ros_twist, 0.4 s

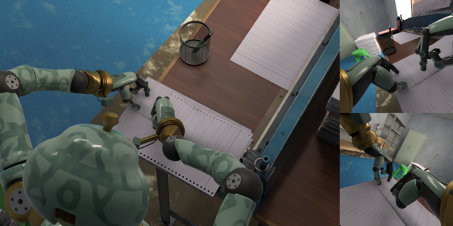R 430 149 58, 8 41 -91, 88 39 25, 0, tips 18 37 67, 15 40 104, 5 36 62. L 454 205 33, -1 -53 -85, -100 6 -3, 17, tips 16 -19 104, 14 -60 105, 5 -36 61. Camera -34 -206 1309, 35 23 -91, 54 -84 -1

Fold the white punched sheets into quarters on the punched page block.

right_twist: {linear: {x: 0.002, y: 0.048, z: -0.069}, angular: {x: 0.01, y: -0.01, z: 0.13}}
right_gripper: {position: 0.000}
right_thumb: {thumb_x: 0.000, thumb_y: 0.000, thumb_z: 0.000}
right_index: {index_x: 0.000, index_y: 0.000, index_z: 0.000}
right_middle: {middle_x: 0.000, middle_y: 0.000, middle_z: 0.000}
left_twist: {linear: {x: 0.000, y: 0.000, z: 0.000}, angular: {x: 0.00, y: 0.00, z: 0.00}}
left_gripper: {position: 0.017}
left_thumb: {thumb_x: 0.000, thumb_y: 0.000, thumb_z: 0.000}
left_index: {index_x: 0.000, index_y: 0.000, index_z: 0.000}
left_middle: {middle_x: 0.000, middle_y: 0.000, middle_z: 0.000}
